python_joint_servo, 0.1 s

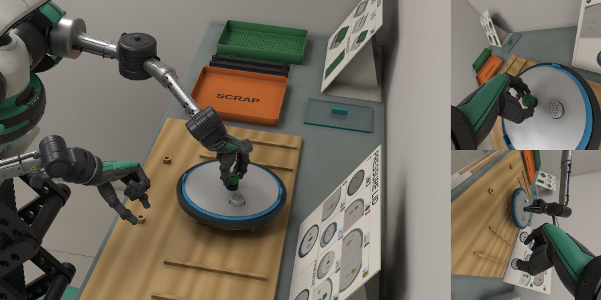R joints 100 98 -84 127 105 -46 -66, 459 -300 217, 63 -13 -76, 20 98 1, 24, tips 15 20 124, 15 74 126, 6 43 74, -10 40 66, -21 40 59. L joints 96 -6 -92 48 58 -105 114, 604 2 116, 0 1 -100, -44 -90 -1, 28, tips 15 -27 124, 24 -72 125, 7 -69 125, -10 -41 66, -21 -39 60. Torso joints 256. Base. Camera 781 -1453 1149, -11 83 -55, 98 17 6
right.servo_j([1.748, 1.714, -1.466, 2.224, 1.826, -0.804, -1.144])
right.gripper.move(0.024)
right.move_thumb(0.015, 0.020, 0.124)
right.move_index(0.015, 0.074, 0.126)
right.move_middle(0.006, 0.043, 0.074)
right.move_ring(-0.010, 0.040, 0.066)
right.move_little(-0.021, 0.040, 0.059)
left.servo_j([1.675, -0.104, -1.614, 0.840, 1.007, -1.838, 1.991])
left.gripper.move(0.028)
left.move_thumb(0.015, -0.027, 0.124)
left.move_index(0.024, -0.072, 0.125)
left.move_middle(0.007, -0.069, 0.125)
left.move_ring(-0.010, -0.041, 0.066)
left.move_little(-0.021, -0.039, 0.060)
torso.move(0.256)
base.move(0.000, 0.000, 0.000)

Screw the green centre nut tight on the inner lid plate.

right.servo_j([1.749, 1.713, -1.463, 2.225, 1.824, -0.806, -1.141])
right.move_thumb(0.015, 0.019, 0.124)
right.move_middle(0.007, 0.044, 0.074)
right.move_ring(-0.010, 0.040, 0.065)
right.move_little(-0.021, 0.039, 0.059)
left.servo_j([1.713, 0.086, -1.658, 1.165, 1.007, -1.674, 1.816])
left.gripper.move(0.023)
left.move_thumb(0.015, -0.030, 0.124)
left.move_index(0.024, -0.069, 0.125)
left.move_middle(0.006, -0.065, 0.124)
left.move_little(-0.021, -0.039, 0.059)
